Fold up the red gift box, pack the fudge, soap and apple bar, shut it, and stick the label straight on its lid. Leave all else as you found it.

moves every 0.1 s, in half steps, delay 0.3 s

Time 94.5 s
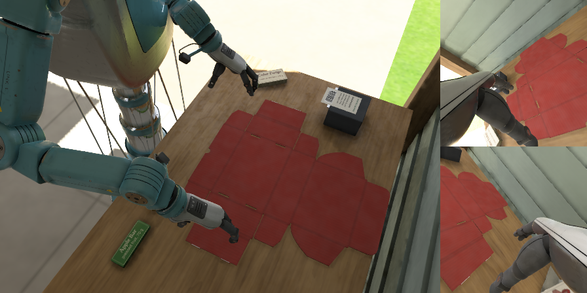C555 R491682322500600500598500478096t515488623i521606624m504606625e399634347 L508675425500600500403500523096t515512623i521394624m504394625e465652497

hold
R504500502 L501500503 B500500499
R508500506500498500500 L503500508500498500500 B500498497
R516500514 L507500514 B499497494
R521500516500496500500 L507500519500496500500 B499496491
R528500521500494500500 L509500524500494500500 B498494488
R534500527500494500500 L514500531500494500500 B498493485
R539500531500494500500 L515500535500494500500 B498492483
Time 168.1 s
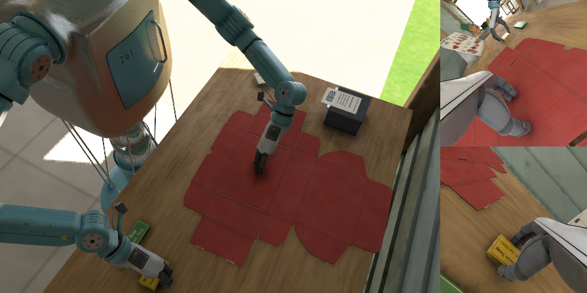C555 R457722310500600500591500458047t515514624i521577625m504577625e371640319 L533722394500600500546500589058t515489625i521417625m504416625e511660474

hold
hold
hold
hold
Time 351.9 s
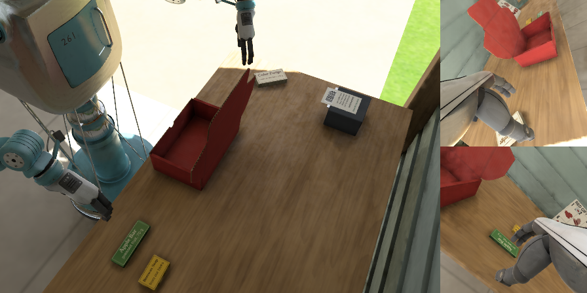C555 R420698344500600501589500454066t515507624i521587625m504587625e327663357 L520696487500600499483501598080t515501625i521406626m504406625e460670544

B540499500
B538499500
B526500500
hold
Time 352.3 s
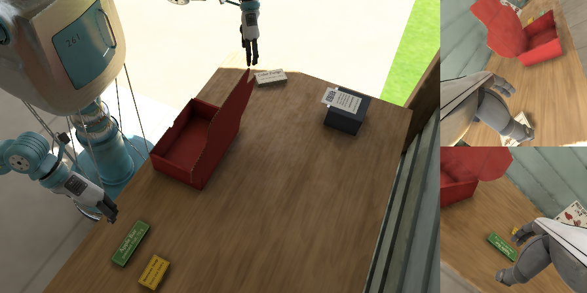C555 R426697341500600500589500454066t515507624i521587625m504587625e334663353 L526695484500600499483501598080t515501625i521406626m504406625e466670541

hold
hold
hold
R503502499
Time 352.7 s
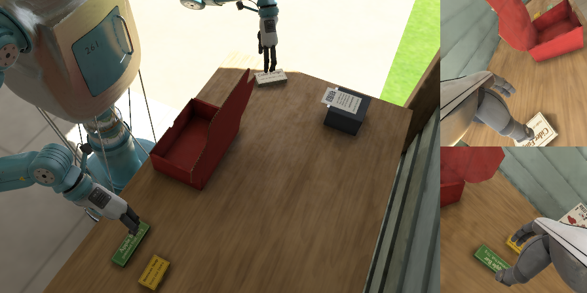C555 R438698335499600501589501454066t515507624i521587625m504587625e344663348 L538696478500600500483500598080t515501625i521406626m504406625e477670536

hold
hold
hold
L514518509500498500500
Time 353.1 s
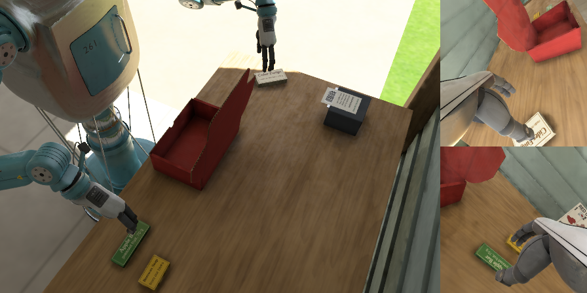C555 R437698336500600501589501454066t515507624i521587625m504587625e344663348 L536696479500600499483501598080t515501625i521406626m504406625e476670536

L527536519500496500500
L530546520500494500500
L527548517
L523548513501496498500
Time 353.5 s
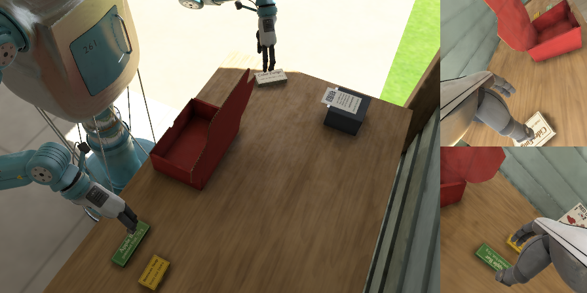C555 R437698336500600501589501454066t515507624i521587625m504587625e344663348 L537697479500600499482501598080t515501625i521406626m504406625e477670536

L521546512
L516550508
L512550503
L507552503
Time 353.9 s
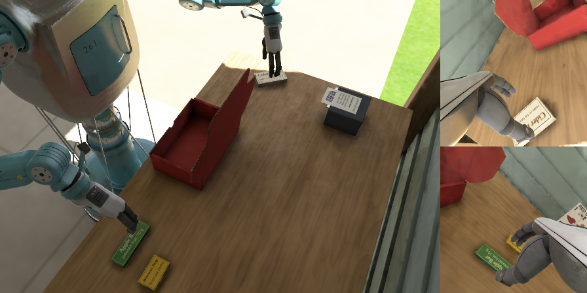C555 R437698336500600501589501454066t515507624i521587625m504587625e344663348 L543707483500600499479501598080t515501625i521406626m504406625e477670534

L504548502
L500530500
L500510500
hold
